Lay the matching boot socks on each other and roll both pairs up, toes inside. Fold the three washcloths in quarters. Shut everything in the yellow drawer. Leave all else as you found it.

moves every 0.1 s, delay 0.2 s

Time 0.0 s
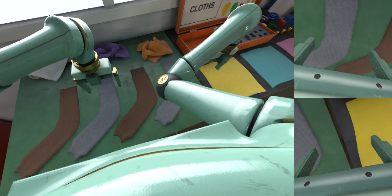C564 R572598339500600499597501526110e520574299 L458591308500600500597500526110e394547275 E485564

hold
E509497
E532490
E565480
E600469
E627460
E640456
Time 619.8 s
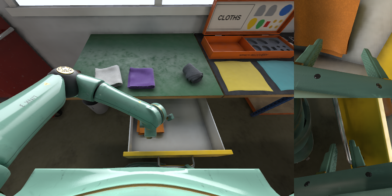C557 R545638247456572554500440580026e631568237 L503635293494599510500510401082e439558304 E500557

R501499499
hold
hold
hold
hold
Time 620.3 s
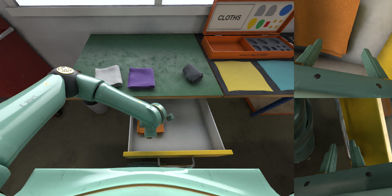C557 R546637246455571554500440580026e633565236 L503635293494599510500510401082e439558304 E500557

R500500500
hold
R500500501
hold
R500500500
hold
R500497500e501496494 L499496499e501493500
R499490500501500500500e502487484 L499488499e502482499
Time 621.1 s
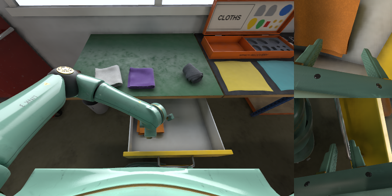C557 R546637246455571554500440580026e633565236 L503635293494599510500510401082e439558304 E500557

R500481500e502478478 L499480499e503471497
R500475499e503472478 L500474500e503466496
R500472500e503471481 L500472500e502466496
R500476500e502474485 L500475500e502470495
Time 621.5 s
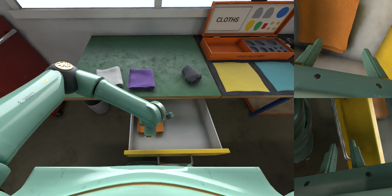C557 R546636249455571555500439579026e633565233 L502634295494599511500511401082e440556306 E500557

R500478500e501476487 L500478499e501473495
R500479499e500478488 L500480499e501475495
R500479500e500478488 L500480500e501475495
R500480500e500478487 L499480500e501475495
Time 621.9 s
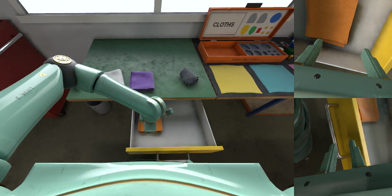C557 R546635253455571555500439579026e634563230 L502633298494599510500510401082e440552308 E500557

R500482500e499480487 L499482500e501478494
R500488499e498483486 L500488500e502482494
R500495499499500500500e498491489
hold
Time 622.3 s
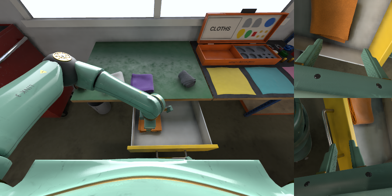C557 R546636256455571555500439579026e634562228 L502634302494599510499510401082e441551309 E500557

hold
R500498501
hold
R500499502 L498498500500499500500
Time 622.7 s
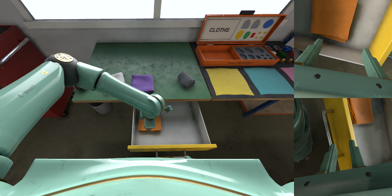C557 R546638256455571554500440580026e634562225 L502636302494599510500510401082e441550308 E500557

R501499510 L494497502
R502499521501501499500 L489495505500499499497
R503498530 L483493508501498499500
R504497536500500499500 L479491510501498499500
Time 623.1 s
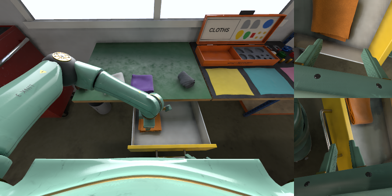C557 R546637259455571554500439580026e634562226 L501635303494599510501510401082e440550309 E500557

R505497540500500498500 L478491511501498498500
R505498539500501498500 L479492511501497498496
R504499537501501498500 L479492512501497499500
R504497537500501498506 L479491512501498499500
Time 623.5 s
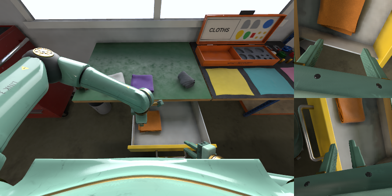C557 R548637275457572555499439579026e634562231 L492631307496599512504512401074e430547309 E500557

R503494536498503496500 L479491511501498498500
R501492536495504494511 L479491511500498498496
R498490535494504493500 L480491512500497499500
R498488535493504493507 L480491513501497499500
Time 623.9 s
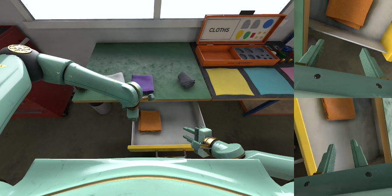C557 R549635290462575555499441580038e633564238 L483628312498599513508513401070e420543307 E500557

R498488534493504493500 L480491512
R496488534493505493506 L480491512501498500500
R492489532494505494500e482513535 L480491513
R488489529494504494503 L479491514501498500503
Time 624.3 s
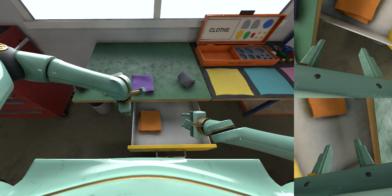C557 R549631305473583549498449586051e629568249 L475624317499599514511514402071e411540304 E500557

R482489526494502494500 L480491515501498500500
R476488524494502495503 L481491515501498500495
R475489524495502495500 L482491514501498500500
R475489523495502495500 L482491514501498500497
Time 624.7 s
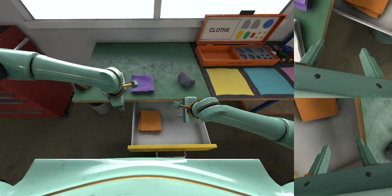C557 R542626317483589543498457590057e621574263 L467621323499599515514515402074e403537301 E500557

R474488523495502495500 L481490514500498501500
R473488522495502495505 L480490513500498501500
R474488522495502495500 L480491514501498500500
R475487522495502495503 L480492515501498500500
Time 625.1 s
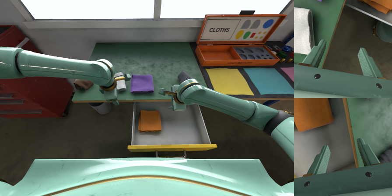C557 R531621327490593536498464593062e606578279 L459617329498599515516515403067e398535298 E500557

R474487523495502495500 L481492516501498500500
R472488523496502495500 L483491517501498500500
R471489522496501497500 L486492518501498500500
R471488522497501499500 L488492520501498501500
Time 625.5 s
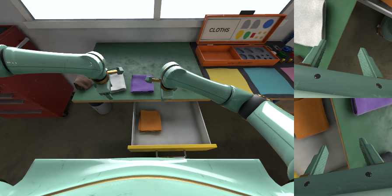C557 R520617337498596529498471596065e590575292 L451613336498599516519516403067e393533294 E500557

R471488522497500500500 L492492522500498501500
R471488521498500500500 L494492523500498501500
R472488520498500501500 L495492524
R472488520498500501500 L496492525501498501500
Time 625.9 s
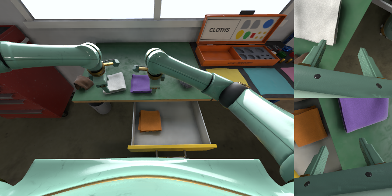C557 R508612346501597523498477597065e574570301 L446610344497599516522517404067e393532294 E500557

R472489521498500500500 L497493524
R474489521498500500500 L497493522501498501500
R478491517 L497495518
R485495510500500501500 L498496512
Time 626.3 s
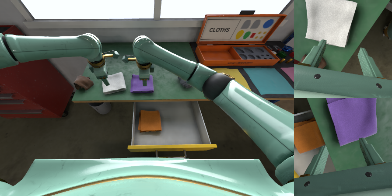C557 R496607354501598519498481598065e559564305 L444607355495598517524517404067e397531297 E500557

R494498504500500501500
hold
hold
R500500500
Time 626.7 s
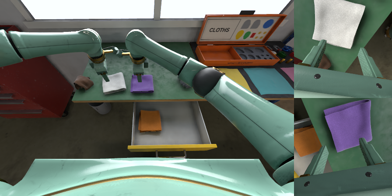C557 R491606358501598518499482598065e549559305 L444606359494598517525518405067e399531299 E500557

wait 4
L500499500
hold
hold
hold
R500502500 L500502500
R500510500e498513500 L500510500e497516501
R500519500e499524502 L500519499e495530501
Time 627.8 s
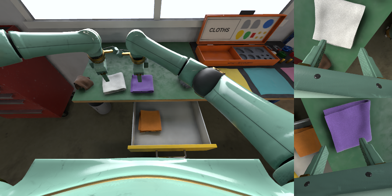C557 R491606358500598518499482598065e549559305 L444606359494598517525518405067e399531299 E500557

R500526500e500530503 L499526499499499500500e494538502
R500526501e501528504 L500526501e496536502
R500522500500500500500e501525505 L500522500500500500500e496531503
R500520499e502525506 L500521499e495529502
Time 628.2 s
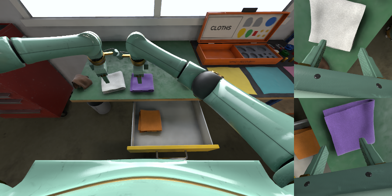C557 R491608357500598518498482598065e549562304 L443608357494598517525517405067e398536297 E500557

R500520500e503525506 L500520499e495528503
R500520500e503525507 L500520500e495528503
R500519499e504524507 L501519500e495528503
R500517499e504522508 L500517499e495527503
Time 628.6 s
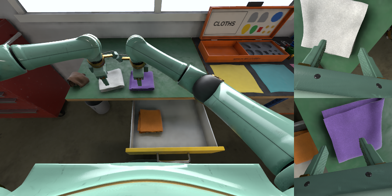C557 R491608353500598518499482598065e550564302 L443609354494598517525517405067e396540295 E500557

R500512499e505518509 L500512499e494524503
Re504508507 L500504499501500500500e496515501
hold
hold
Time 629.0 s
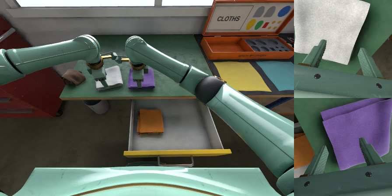C557 R491606349500598518498482598065e552564302 L444606350494598517525517405067e394542292 E500557

hold
hold
R500503500 L500504501
R501506499 L500507500
